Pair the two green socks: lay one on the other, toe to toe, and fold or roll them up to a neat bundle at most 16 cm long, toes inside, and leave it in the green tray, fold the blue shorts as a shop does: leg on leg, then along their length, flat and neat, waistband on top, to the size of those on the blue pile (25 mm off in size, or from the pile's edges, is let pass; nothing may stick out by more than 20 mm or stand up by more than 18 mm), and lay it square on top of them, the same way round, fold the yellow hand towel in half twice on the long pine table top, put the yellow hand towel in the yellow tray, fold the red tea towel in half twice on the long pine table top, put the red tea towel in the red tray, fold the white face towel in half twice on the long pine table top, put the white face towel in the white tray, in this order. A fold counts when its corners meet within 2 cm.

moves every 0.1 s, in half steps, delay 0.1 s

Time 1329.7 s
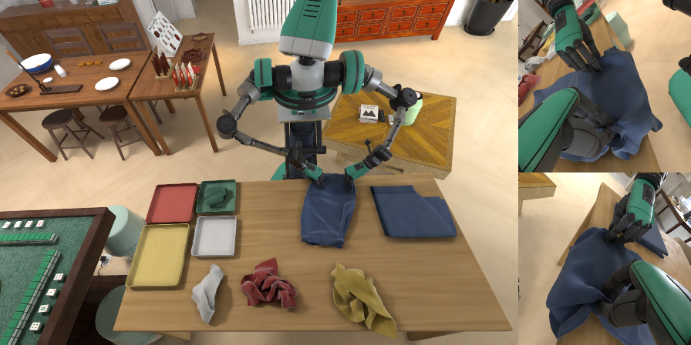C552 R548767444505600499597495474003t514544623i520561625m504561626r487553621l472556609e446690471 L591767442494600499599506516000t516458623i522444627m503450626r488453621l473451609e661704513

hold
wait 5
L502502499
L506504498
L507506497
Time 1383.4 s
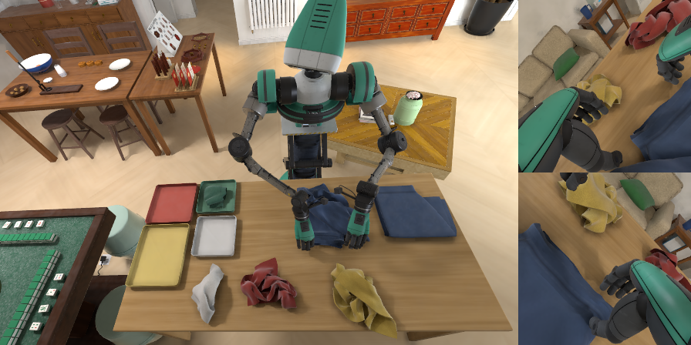C552 R528768365499600508516508402045t515518624i521577625m504577626r488579621l473580609e462697440 L570749359498600495536505593060t515490625i521416625m504416625r487415622l473413610e631713450

R499516498
R501510497
Rt500500501
R500502500500500500500
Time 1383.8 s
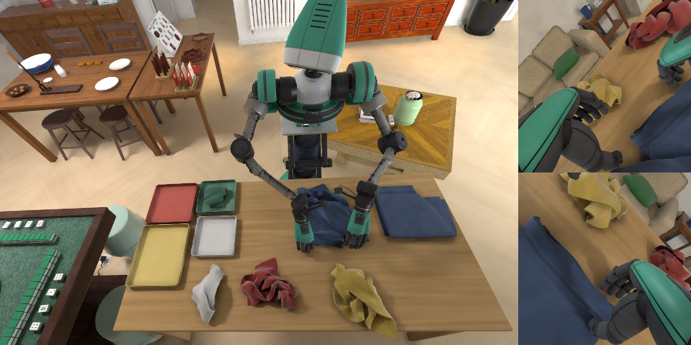C552 R528771365498599510516510402046t515516624i521576625m504577625r488579621l473580609e464698440 L570749359498600495536505593060t515490625i521416625m504416625r487415622l473413610e631713450

R498502501i500501500
hold
Rt500504500i500498500m500497500r500498500l500498500
Rt500506500i500495500m500495500r500495500l500496500
hold
Rt500506500i500495500m500495500r500495500l500496500
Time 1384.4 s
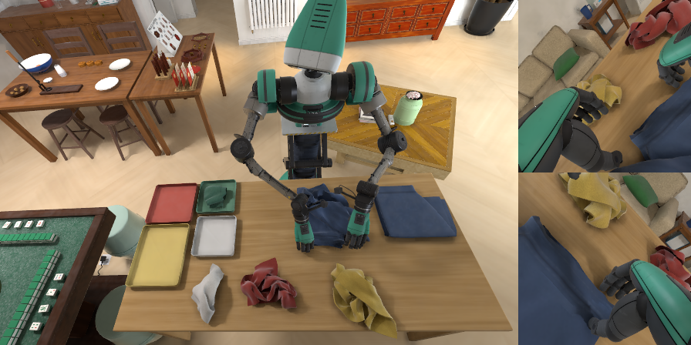C552 R528771365499599510516510402041t515518625i521574625m504574625r488576621l473578609e464698440 L570749359498600495536505593060t515490625i521416625m504416625r487415622l473413610e631713450

Rt500506499i500495500m500495500r500496500l500496500
Ri500495500m500495500r500496500l500496500
Rt500506500i500495500m500495500r500496500l500496500
Ri500495500m500495500r500496500l500496500
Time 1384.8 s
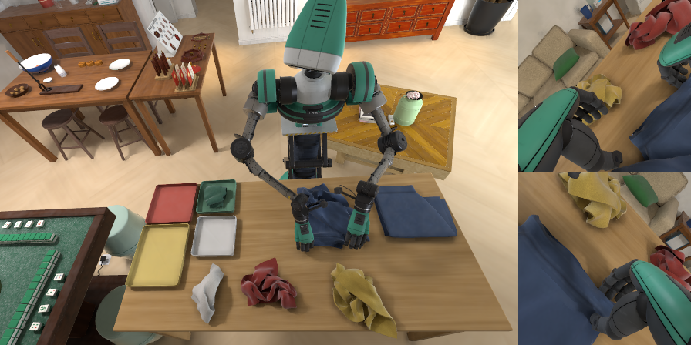C552 R528771365499599510516510402030t515523624i521569625m504568625r488570621l473573609e464698440 L570749359498600495536505593060t515490625i521416625m504416625r487415622l473413610e631713450

R501500502i500495500m500495500r500496500l500496500
R499500503t499506500i500495500m500495500r500496500l500495500
R500500504t499507499i500495500m500495500r500496500l500495500
R498500505t500507499i500494500m500495500r500496500l500495500
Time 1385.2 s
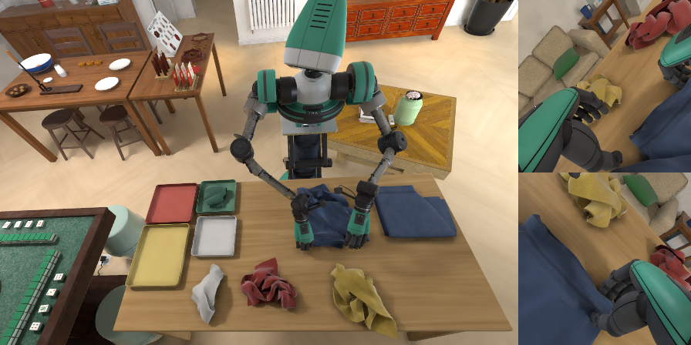C552 R528771365499599510516510402021t515527625i521564626m504562626r488566621l473568609e464698440 L570749359498600495536505593060t515490625i521416625m504416625r487415622l473413610e631713450

R498500505t500507499i500494500m500494500r500496500l500495500
R498500507i500493500m500494500r500496500l500495500
R498502507t500506500i500493500m500494500r500496500l500495500
R499502509t500506500i500492499m500494500r500496500l500494500
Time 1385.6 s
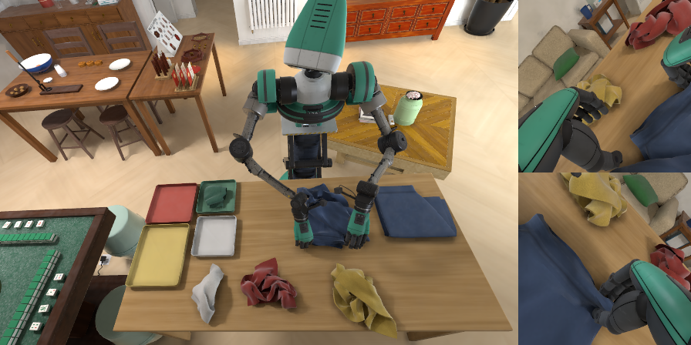C552 R528771367499599510516510402011t515532625i521559627m504556626r488561621l473562609e463698441 L570749359498600495536505593060t515490625i521416625m504416625r487415622l473413610e631713450

R499502509t500506499i500490498m500494499r500496500l500494500
R498502507t500504499i500493498m500493499r500496500l500494500
R498504507t500510497i499492497m501497498r500493500l500492500
Rt501521493i499487495m501495497r500490500
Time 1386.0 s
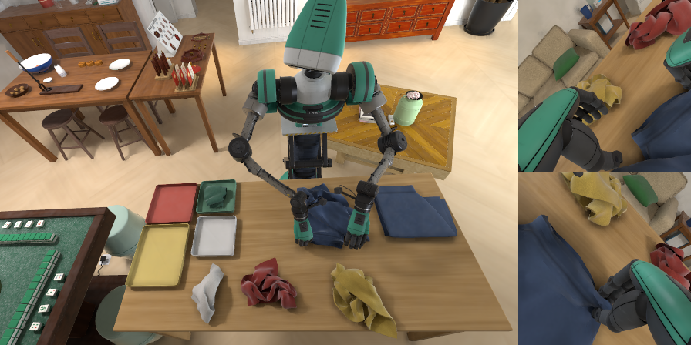C552 R528771368499600510516510402006t515532625i522555627m503550626r488556621l473554610e462698441 L570749359498600495536505593060t515490625i521416625m504416625r487415622l473413610e631713450

Rt503531488i498482493m501493496
R499502503t503532486i498481492m501492495
hold
Ri499480492
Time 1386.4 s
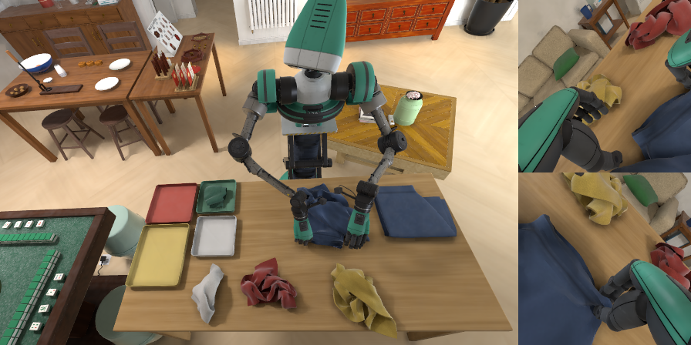C552 R528771368499599510516510402002t515536624i520556627m504551626r488547621l473549610e461698442 L570749359498600495536505593060t515490625i521416625m504416625r487415622l473413610e631713450

Rt503529487
Rm500491496
hold
Ri500479491
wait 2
R501500502
R501496502
R502490499
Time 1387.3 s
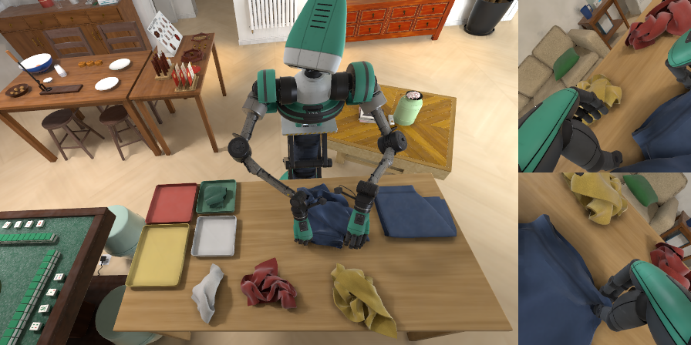C552 R527771368498599510516510402002t516537624i521556627m505552626r488547621l473549610e461698442 L570749359498600495536505593060t515490625i521416625m504416625r487415622l473413610e631713450

R502484499498500501500
R504478499
R503474497497500499500
R503472497497500499500
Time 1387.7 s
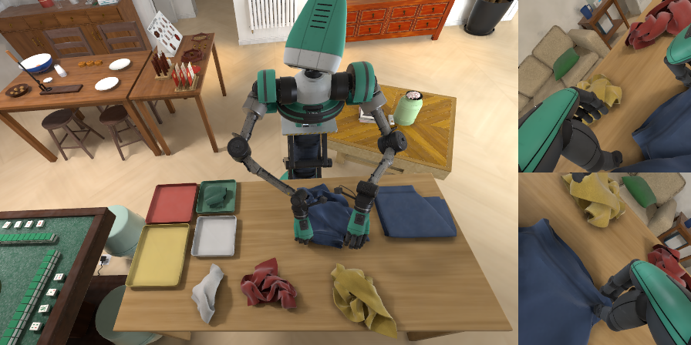C552 R528768368498600509516509402001t516537624i521556627m505551626r488547621l473549610e461697441 L570749359498600495536505593060t515490625i521416625m504416625r487415622l473413610e631713450

R503472497497500499500
R503472497497500499500
R501472497497500499500e494484496
R501476497
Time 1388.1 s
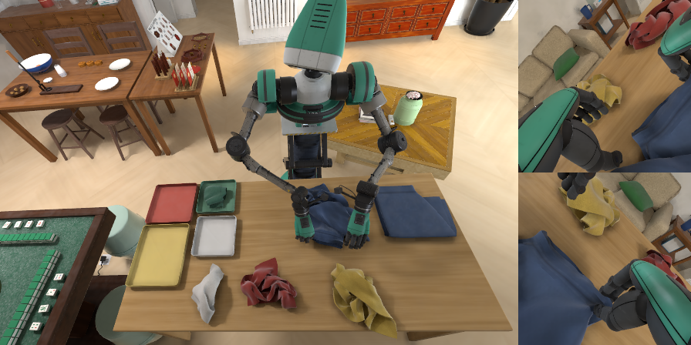C552 R529762367499600507516507402001t516537624i521556627m505551626r488547621l473549610e460696441 L570749359498600495536505593060t515490625i521416625m504416625r487415622l473413610e631713450

R502478499498500501500
R502486499498500501500
R501490497
hold
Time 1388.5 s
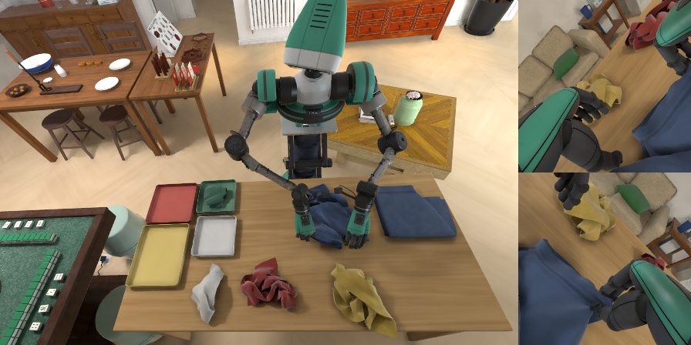C552 R529758367499600506516506401001t516537624i521556627m505551626r488547621l473549610e459693441 L570749359498600495536505593060t515490625i521416625m504416625r487415622l473413610e631713450

hold
hold
R500498500499500498500 L498500501t500497500i500503500m500503500r500503500l500502500
R498496501500500494500 L496502501500502500500t500495500m500502500l500503500
R497492499500500489500 L493504498502506499500t500498500i500502500m500502500r500502500l500501500
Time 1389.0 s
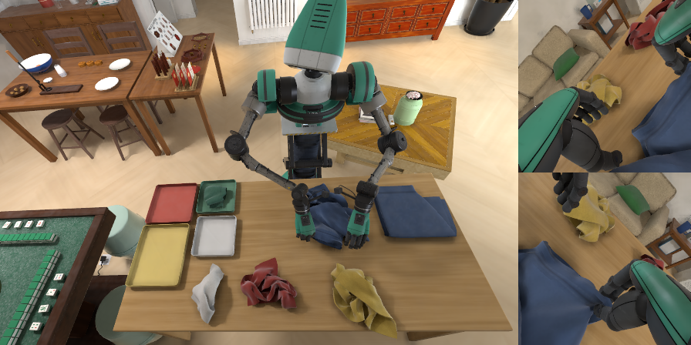C552 R529758367500600505516505401001t516537624i521556627m505551626r488547621l473549610e459693441 L570749359498600495536505593057t515489625i521417625m504417625r487416622l473414610e631713450

R497490499501498485500 L489506498504508499500t500494500i500503500m500502500r500501500l500501500
R497486497501498480500 L486508497506510498500t500501500i499500500m500501500
R495486498502498476500 L486510497506512498500
R494484496501498474500 L483510496506512498500i500499500
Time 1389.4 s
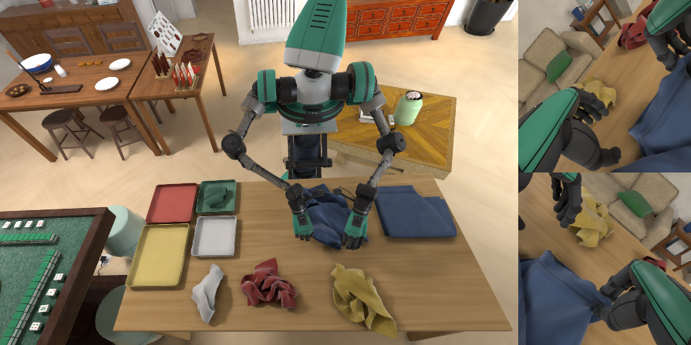C552 R529755366512599506517504402001t516537624i521556627m505551626r488547621l473549610e455694443 L568751358499600498542502591052t515486625i521419625m504419625r487418622l473416610e629713449

R495486498501498474500 L483512496505512496500
R497486497500498478500 L488510496503510497500
R497490499500500483500 L490508495504508499500
R497492499500500487500 L493506498502506499500
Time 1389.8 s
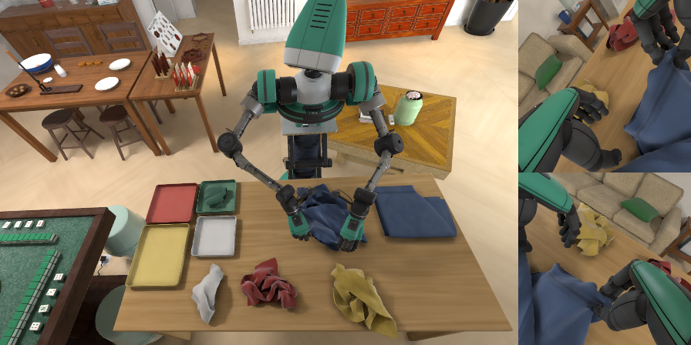C552 R529752365528596506519501402001t516537624i521556627m505551626r488547621l473549610e451695446 L565753357501600502549498587054t515488625i521419625m504419625r487418622l473416610e625712446

R498496501501500491500 L494504500502504499500
hold
R500498500
hold
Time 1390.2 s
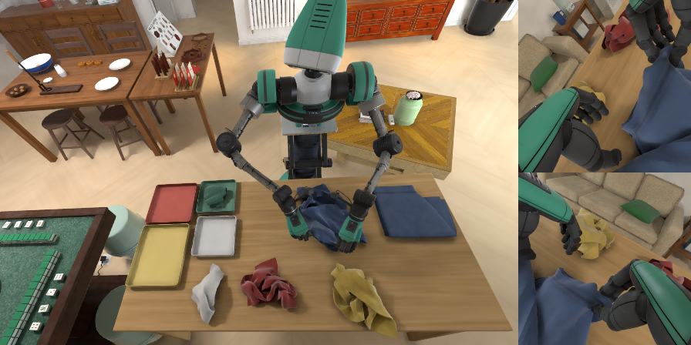C552 R529752365533594507519500402001t516537624i521556627m505551626r488547621l473549610e449695447 L564754357502600503551496586054t515488625i521419625m504419625r487418622l473416610e623711445

hold
L497502499t500499500i500501500m500501500r500503500l500503500
L495504498500498500500t501493500i500504500m500502500
L490508497502496499500t500498500i500502500r500502500l500500499
L484512497504496499500t500495500i500503500m500502500r500501500l500501499
L480518497504496499500t500501500i500501500
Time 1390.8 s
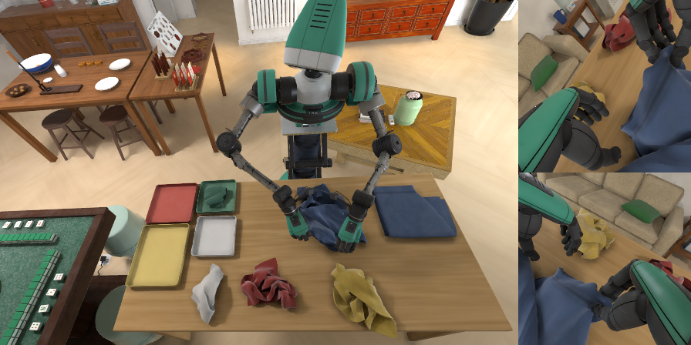C552 R529752365533594507519500402001t516537624i521556627m505551626r488547621l473549610e449695447 L563755357502600504550496587048t515484625i521421625m504420626r488421622l473418610e622711445

L479522495503494497500l500501500
L483526496503494497500
L486528497504494499500i500499500
L491528499502496499500
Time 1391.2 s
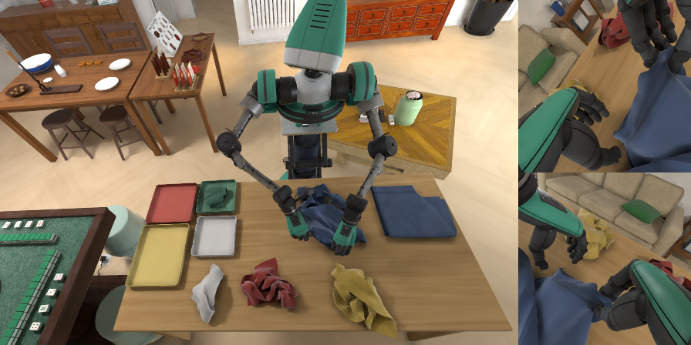C552 R529752365533594507519500402001t516537624i521556627m505551626r488547621l473549610e449695447 L559760356504600507546492588048t515484625i521422625m504421626r488421622l473419609e617711443

L494528500
L496530501502498499500
L496530501
L496526501500498500500
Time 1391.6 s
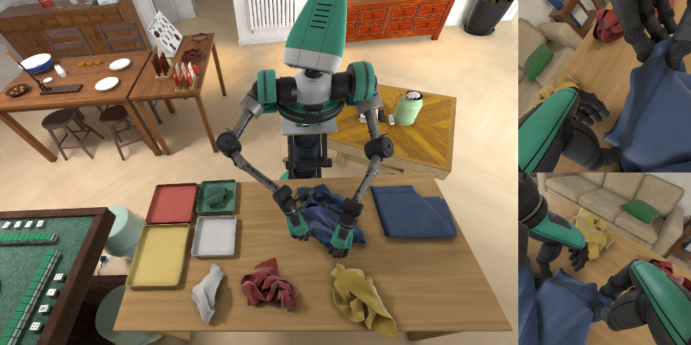C552 R529752365533594507519500402001t516537624i521556627m505551626r488547621l473549610e449695447 L557766356504600509544490589049t515485625i521421625m504421626r488421622l473419609e613713443

L498522501499498498500
L500516500
L500510500500500500500
Lt499500500
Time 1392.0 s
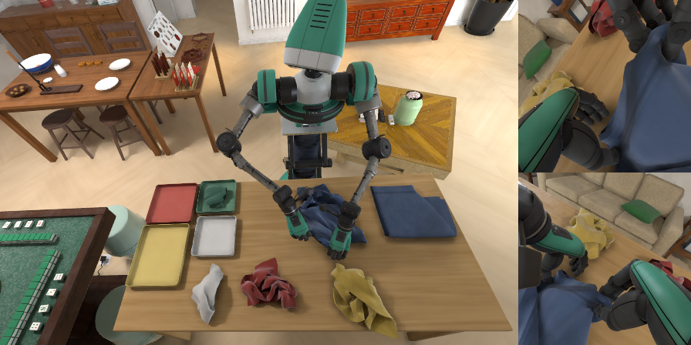C552 R529752366533594507519500402001t516538624i521556627m505551626r488547621l473549610e449695447 L557771356505599509543490590049t516485625i521421625m504421626r488421622l473419609e612713443

hold
hold
Lt499495500i500505500m500505500r500505500l500506500
L501502502
Li500505500m500505500r500505500l500506500
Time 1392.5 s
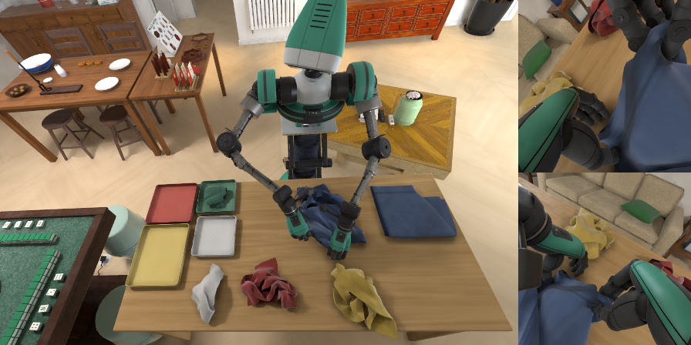C552 R529752366533594507519500402001t516538624i521556627m505551626r488547621l473549610e449695447 L556771356504599509543490590045t515484625i521423625m504424626r488423622l473422609e611713443

Lt500495500i500505500m500505500r500505500l500505500
L503502501t500495500i500505500m500505500r500506500l500505500
Li500505500m500505500r500506500l500505500
Lt499494500i500505500m500506500r500506500l500505500
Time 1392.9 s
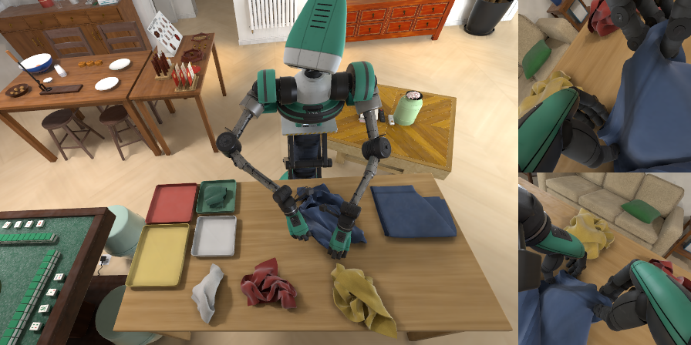C552 R529752366533594507519500402001t516538624i521556627m505551626r488547621l473549610e449695447 L557771356504599509543490590035t516480625i521430625m504430625r488430622l472428609e612714443

Lt499494500i500505500m500505500r500506500l500505500
Lt499493500i500505500m500506500r500506500l500505500
L501500504t499492499i500506500m500506500r500506500l500505500
L502500506t499492499i500506500m500506500r500506500l500505500
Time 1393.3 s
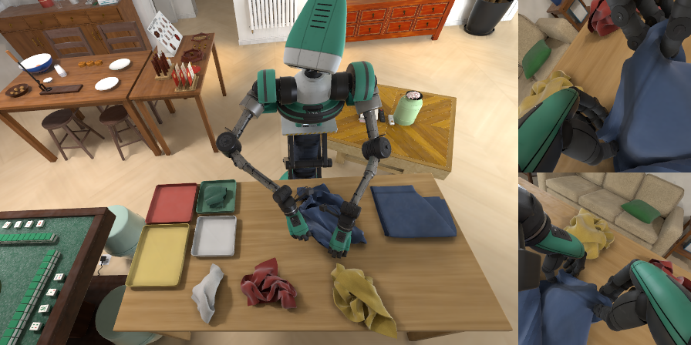C552 R529752366533594507519500402001t516538624i521556627m505551626r488547621l473549610e449695447 L557771356504599509543490590025t516476625i521435626m504436626r488437622l472434609e612714443

L504502505t500492499i500506500m500506499r500506500l500505500
L504502505i500506500m500506500r500506500l500505500
L503502507t500494500i500506500m500506500r500506500l500505500
L503504507t499494500i500507500m500506500r500506500l500505500
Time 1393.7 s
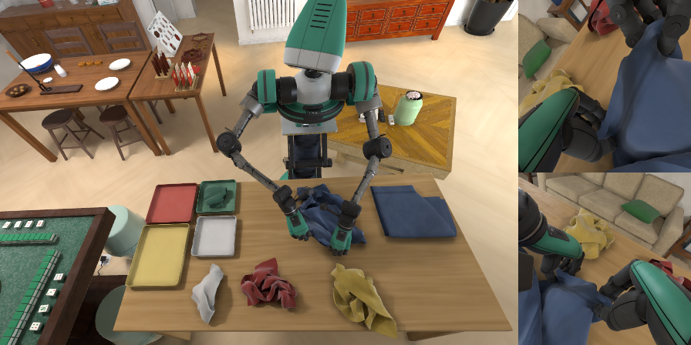C552 R529752366533594507519500402001t516538624i521556627m505551626r488547621l473549610e449695447 L557771357504599509543490590013t516469625i521441626m504443626r488444622l472441609e613714444

L503504507t499494499i500508499m500507499r500506500l500505500
L505504507t500493499i500509498m500507499r500506499l500505500
L505504507t500492499i500509497m500507499l501505500
L505504507t500492498i499507498m501502499l501505500
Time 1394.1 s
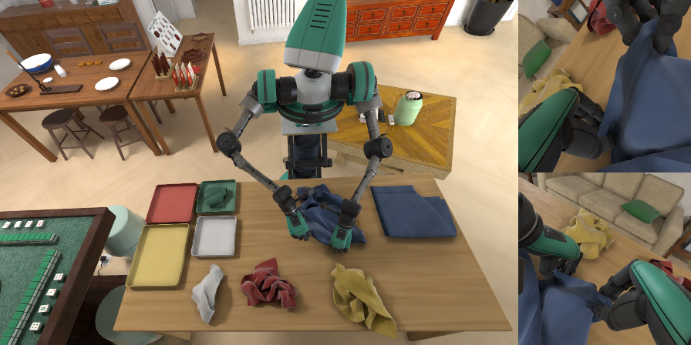C552 R529752366533594507519500402001t516538624i521556627m505551626r488547621l473549610e449695447 L558771359504600509543490590004t515466625i522446626m503449626r487452622l472447609e614715445

L504506505t501479493i498513495m501506497r500501500
Lt503468486i497519492m501509495
Lt504466484i498521490m501511494
Li497521491
